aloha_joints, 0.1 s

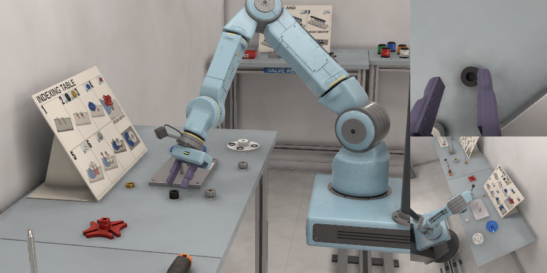R joints 22 41 49 125 22 -5 112, 515 215 843, 33 55 -77, 86 -51 0, 38. Torso joints 431. Base. Camera 82 1655 1387, 23 -93 -28, -97 -23 -2
[0.378, 0.720, 0.859, 2.186, 0.386, -0.094, 1.961, 0.53, 0.431, 0.000, 0.000, 0.000]

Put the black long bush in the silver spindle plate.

[0.364, 0.740, 0.845, 2.170, 0.384, -0.099, 1.956, 0.53, 0.431, 0.000, 0.000, 0.000]
